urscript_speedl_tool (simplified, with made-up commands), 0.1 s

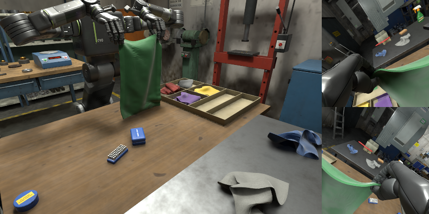R -180 80 872, 29 94 -16, 67 -33 -67, 0, tips 16 43 123, 18 58 126, 5 55 125, -13 50 122, -28 53 109. L -22 81 1032, 18 94 -29, -68 33 66, 0, tips 15 -46 122, 18 -58 126, 3 -53 124, -13 -50 122, -27 -52 109. Base. Camera 1272, -1 42 91, 100 2 0

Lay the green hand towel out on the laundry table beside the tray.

right: speedl(in_tool([-0.007, 0.053, 0.087, 0.16, -0.04, 0.00]), a=5)
right: rq_move(255)
right: set_thumb([0.000, 0.000, 0.000])
right: set_index([0.000, 0.000, 0.000])
right: set_middle([0.000, 0.000, 0.000])
right: set_ring([0.000, 0.000, 0.000])
right: set_little([0.000, 0.000, 0.000])
left: speedl(in_tool([-0.004, -0.043, 0.088, -0.17, -0.03, 0.00]), a=5)
left: rq_move(255)
left: set_thumb([0.000, 0.000, 0.000])
left: set_index([0.000, 0.000, 0.000])
left: set_middle([0.000, 0.000, 0.000])
left: set_ring([0.000, 0.000, 0.000])
left: set_little([0.000, 0.000, 0.000])
set_base([0.000, 0.000, 0.00])
